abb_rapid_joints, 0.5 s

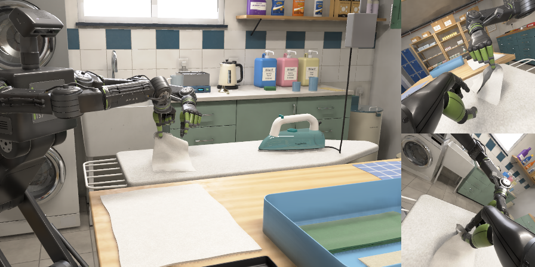R joints 90 -7 -82 49 123 -74 -63, 465 183 104, -4 10 -99, -43 90 11, 0, tips 15 37 125, 17 50 125, 7 45 63, -10 43 56, -22 42 51. L joints 62 77 -66 90 143 -51 -54, 491 314 81, 9 -50 -86, -65 63 -43, 24, tips 15 -20 124, 15 -74 125, 6 -44 75, -10 -40 66, -22 -39 60. Torso joints 378. Camera 1248 -1046 462, -44 87 -24, 89 45 1
T_ROB_R: MoveAbsJ [90.4,-7.5,-82.4,49.2,122.9,-73.9,-62.9], vmax, fine, tool0;
T_ROB_R: g_MoveTo 0.0;
T_ROB_R: Set_thumb [14.6,37.1,125.1];
T_ROB_R: Set_index [17.2,50.2,125.3];
T_ROB_R: Set_middle [6.7,44.9,62.6];
T_ROB_R: Set_ring [-10.0,43.0,55.9];
T_ROB_R: Set_little [-21.6,41.8,51.0];
T_ROB_L: MoveAbsJ [62.3,76.5,-65.8,89.7,142.6,-50.6,-54.3], vmax, fine, tool0;
T_ROB_L: g_MoveTo 24.3;
T_ROB_L: Set_thumb [15.1,-19.6,123.9];
T_ROB_L: Set_index [15.5,-74.4,125.2];
T_ROB_L: Set_middle [5.8,-43.5,74.6];
T_ROB_L: Set_ring [-9.7,-40.1,66.3];
T_ROB_L: Set_little [-21.5,-39.0,59.7];
Set_torso [377.6];

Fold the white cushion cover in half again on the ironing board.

T_ROB_R: MoveAbsJ [90.3,-7.6,-82.4,48.9,122.9,-74.0,-63.1], vmax, fine, tool0;
T_ROB_R: Set_thumb [17.2,60.2,116.0];
T_ROB_R: Set_index [20.6,29.4,115.6];
T_ROB_R: Set_middle [6.7,44.7,63.2];
T_ROB_R: Set_ring [-10.1,42.8,55.8];
T_ROB_R: Set_little [-21.2,41.4,51.2];
T_ROB_L: MoveAbsJ [50.5,84.7,-63.0,103.6,159.4,-28.2,-70.9], vmax, fine, tool0;
T_ROB_L: Set_thumb [15.0,-19.7,123.9];
T_ROB_L: Set_index [15.2,-74.6,125.2];
T_ROB_L: Set_middle [5.7,-43.6,74.7];
T_ROB_L: Set_ring [-9.8,-40.1,66.4];
T_ROB_L: Set_little [-21.1,-39.2,59.3];
